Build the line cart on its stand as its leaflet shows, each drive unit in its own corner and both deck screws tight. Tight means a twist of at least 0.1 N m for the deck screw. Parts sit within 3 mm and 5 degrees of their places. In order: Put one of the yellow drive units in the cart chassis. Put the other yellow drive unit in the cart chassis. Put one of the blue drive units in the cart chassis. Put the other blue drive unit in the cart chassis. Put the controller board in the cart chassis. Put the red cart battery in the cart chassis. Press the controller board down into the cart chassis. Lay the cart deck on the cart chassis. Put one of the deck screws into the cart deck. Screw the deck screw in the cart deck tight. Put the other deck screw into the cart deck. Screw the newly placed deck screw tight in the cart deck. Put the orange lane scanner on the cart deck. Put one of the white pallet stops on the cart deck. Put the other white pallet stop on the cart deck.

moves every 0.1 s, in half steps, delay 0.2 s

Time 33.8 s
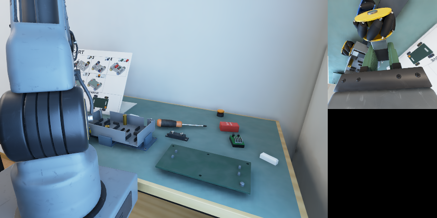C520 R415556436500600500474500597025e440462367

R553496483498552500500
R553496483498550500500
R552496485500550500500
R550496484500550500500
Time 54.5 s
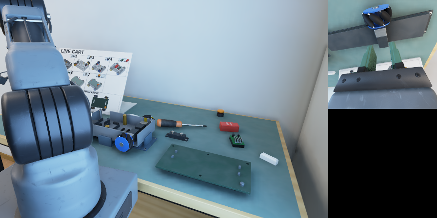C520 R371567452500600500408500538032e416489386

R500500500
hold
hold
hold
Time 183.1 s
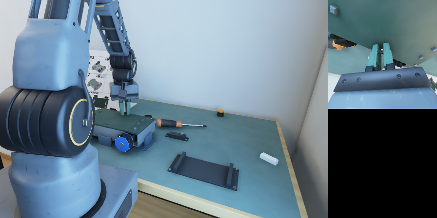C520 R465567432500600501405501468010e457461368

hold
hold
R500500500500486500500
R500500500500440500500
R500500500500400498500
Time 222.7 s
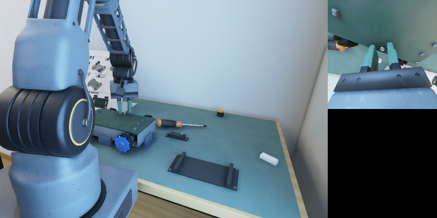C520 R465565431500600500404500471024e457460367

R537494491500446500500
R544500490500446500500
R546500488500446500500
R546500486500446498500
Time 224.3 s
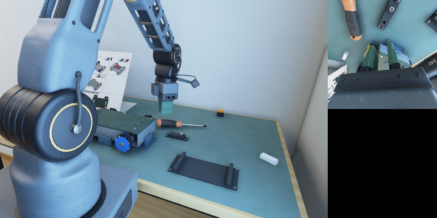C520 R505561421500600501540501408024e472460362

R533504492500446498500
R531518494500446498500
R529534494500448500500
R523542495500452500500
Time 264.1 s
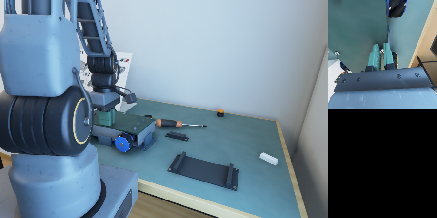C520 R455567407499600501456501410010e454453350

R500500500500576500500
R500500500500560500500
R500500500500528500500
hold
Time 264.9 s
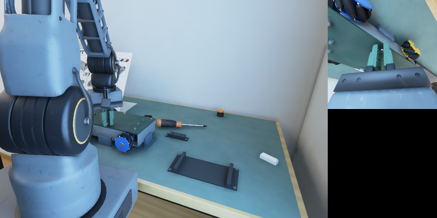C520 R455567407500600501411501455010e454453350

hold
hold
hold
R500500500500474500500
R500500500500426500500
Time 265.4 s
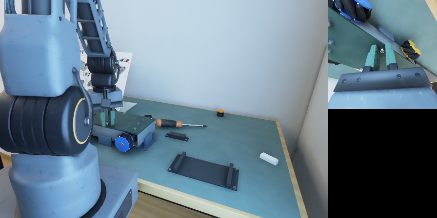C520 R455567407500600501411501455017e454453350

R500500500500394500500
R500500500500384500500
R500500500500384500500
R502500500500382498500
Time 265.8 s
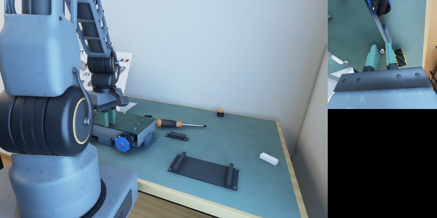C520 R455567407499600501461501408017e454453350

R502500500502382498500
R500500500500384500500
R498500500500384500500
R500500500500382500500
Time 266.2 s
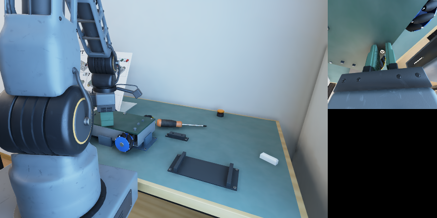C520 R455567407499600501548501412017e454453350

R500500500500382500500
R500500500500384500500
R500500500500384498500
R500500500500384498500
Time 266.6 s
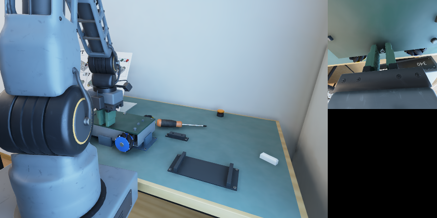C520 R455567407499600500599501483017e454454350

R500500500500410500500
R502500500500458500500
R502500500500490500500
hold
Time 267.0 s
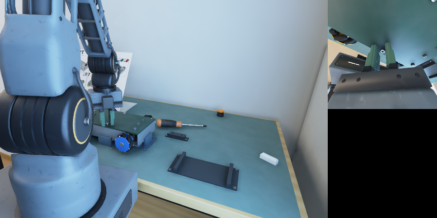C520 R455567407499600500589501545017e454454351

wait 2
R500498500500500500496
hold
R500500500
R500500500500500500497
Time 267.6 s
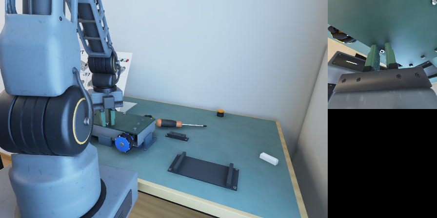C520 R455567407499600500589501545016e454454350

hold
R500500500500500500497
hold
hold
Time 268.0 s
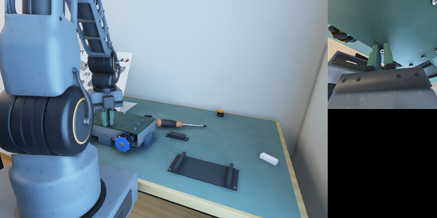C520 R455567407499600500589501545010e454454350

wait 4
R500500500500518500500
R500500500500550500500
R500500500500572500500
R500500500500576500500
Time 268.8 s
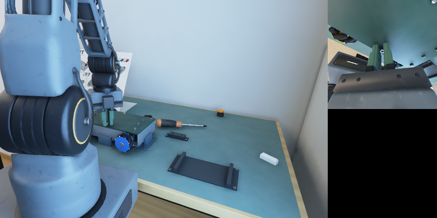C520 R455567407499600500594501535010e454454350

R500500500500578500500
R500500500500578500500
R500500500500578502500
R500500500500576502500
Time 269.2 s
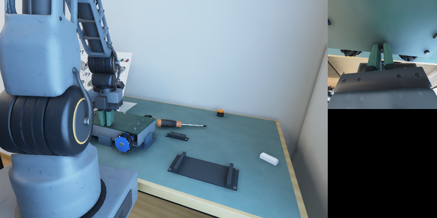C520 R455567407499600500597501477010e454454350

R500500500500576500500
R500500500500578500500
R500500500500578500500
R500500500500578500500
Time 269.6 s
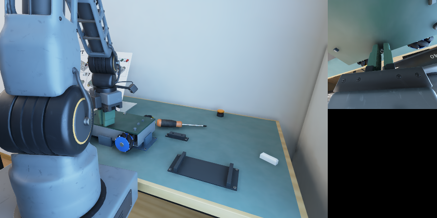C520 R455567407499600501568501426010e454453350

R500500500500578500500
R500500500500576502500
R500500500500576502500
R500500500500578500500
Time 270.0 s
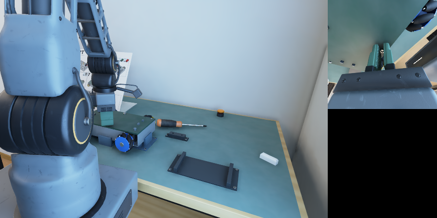C520 R455567407500600501514501401010e454453350

R500500500500578500500
R500500500500578500500
R500500500500578500500
R500500500500576500500
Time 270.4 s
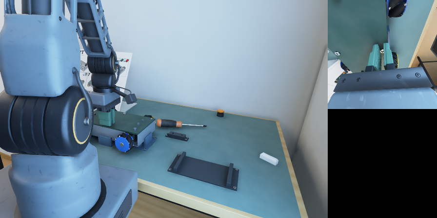C520 R455567407500600501456501410010e454453350

R500500500500578502500
R500500500500560502500
R500500500500528500500
hold
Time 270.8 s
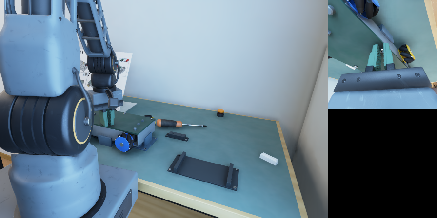C520 R455567407500600501414500449010e454453350

hold
R500500500500500500507
hold
hold
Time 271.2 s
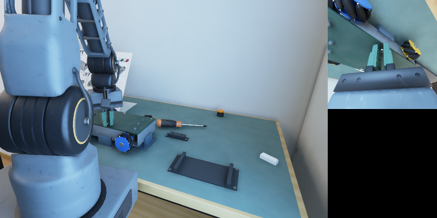C520 R455567407500600501410501455010e454453350

hold
hold
hold
R500500500500474500500
R500500500500426500500
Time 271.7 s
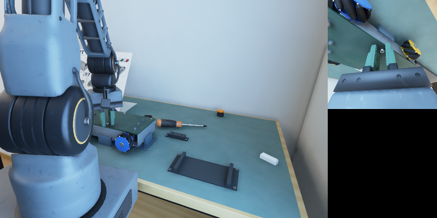C520 R455567407500600501410501455017e454453350

R500500500500394500500
R500500500500384500500
R500500500500382500500
R500500500500382498500
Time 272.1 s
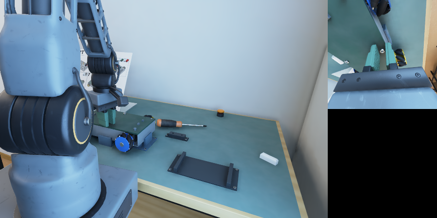C520 R455567407499600501461501408017e454453350

R502500500502384498500
R500500500500384500500
R500500500500382500500
R500500502500382500500
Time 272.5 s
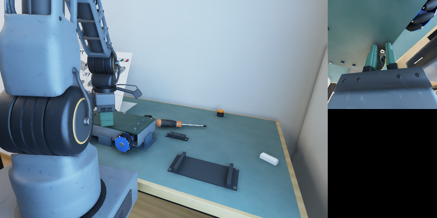C520 R455567407499600501548501412017e454453350

R500500500500384500500
R500500500500384500500
R500500498500384498500
R502500498500382498500
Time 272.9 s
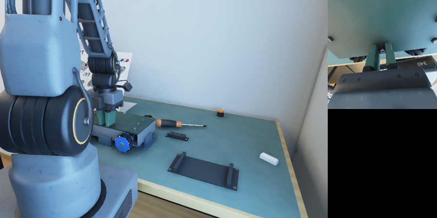C520 R455567407499600500598501483017e454454351

R502500500500410500500
R500500502500460500500
R500500500500490500500
hold
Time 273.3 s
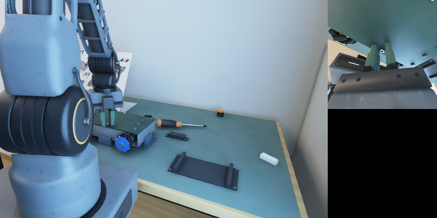C520 R455567407499600500590501544017e454454351

R500500500500500500500
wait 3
R500498500500500500496
hold
R500500500
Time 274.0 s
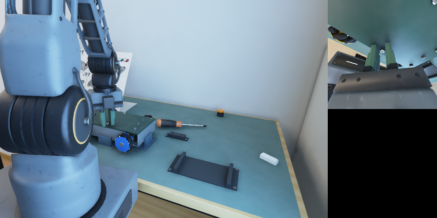C520 R455567407499600500589501545017e454454351

R500500500500500500497
R500500500500500500497
R500500500500500500497
hold
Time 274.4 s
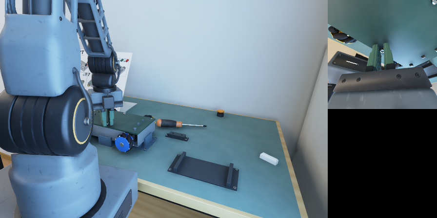C520 R455567407499600500589501545010e454454351

hold
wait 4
R500500500500518500500
R500500500500550500500
R500500500500572500500
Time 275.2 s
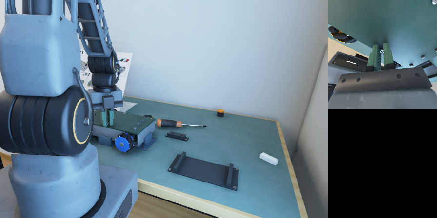C520 R455567407499600500590501543010e454454351

R500500500500578500500
R500500500500578502500
R500500500500578502500
R500500500500576500500
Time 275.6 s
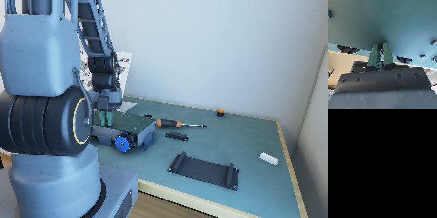C520 R455567407499600500600501491010e454454350

R500500500500576500500
R500500500500578500500
R500500500500578500500
R500500500500576502500
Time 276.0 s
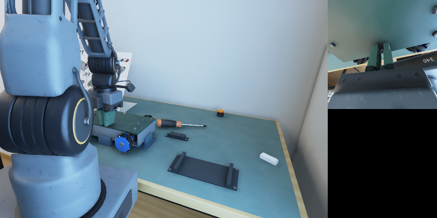C520 R455567407499600501577501437010e454453350

R500500500500578502500
R500500500500578500500
R500500500500578500500
R500500500500578500500
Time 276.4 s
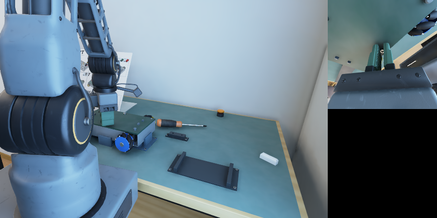C520 R455567407499600501528501404010e454453350

R500500500500578500500
R500500500500576500500
R500500500500576502500
R500500500500578502500
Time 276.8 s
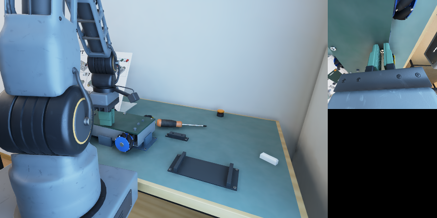C520 R455567407500600501469501405010e454453350

R500500500500578500500
R500500500500576500500
R500500500500560500500
R500500500500528500500
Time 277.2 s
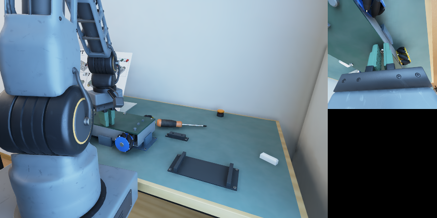C520 R455567407500600501421501439010e454453350

hold
R500500500500500500500
hold
R500500500500500500507
hold
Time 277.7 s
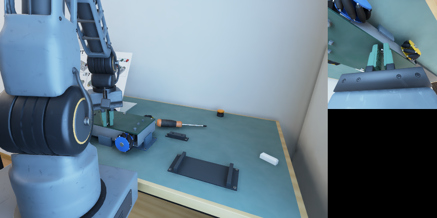C520 R455567407500600501410501455010e454453350

hold
hold
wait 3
R500500500500474500500
R500500500500426500500
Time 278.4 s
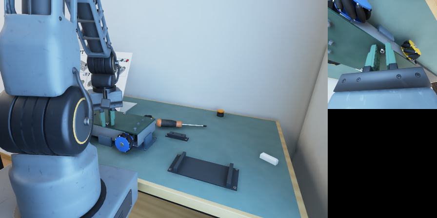C520 R455567407500600501410501456017e454453350

R500500500500394500500
R500500500500384500500
R500500500500382500500
R500500500500382498500
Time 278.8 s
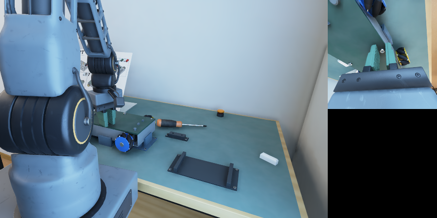C520 R455567407499600501451501413017e454453350

R500500502502384498500
R500500500500384500500
R502500500500384500500
R502500500500384500500
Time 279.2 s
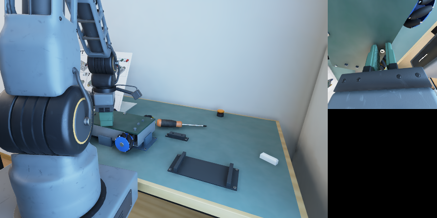C520 R455567407499600501537502407017e454453350

R500500500500382500500
R500500500500382500500
R500500500500384498500
R500500498500384498500
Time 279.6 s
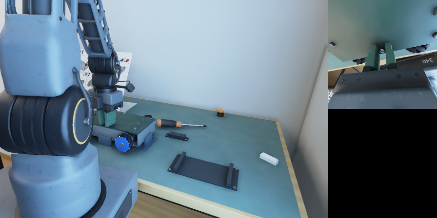C520 R455567407499600500596501472017e454454351

R500500498500410500500
R500500500500458500500
hold
hold
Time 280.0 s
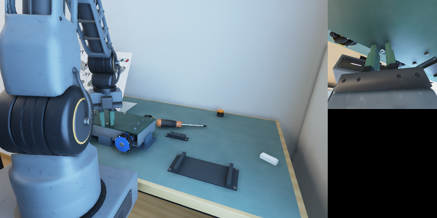C520 R455567407499600500590501543017e454454351

R500500500500500500500
hold
hold
R500500500500500500496
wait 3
R500498500500500500497
hold
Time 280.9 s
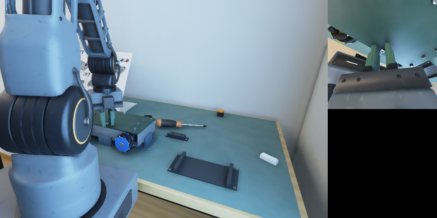C520 R455567407499600500589501545013e454454351

R500500500500500500497
hold
hold
hold
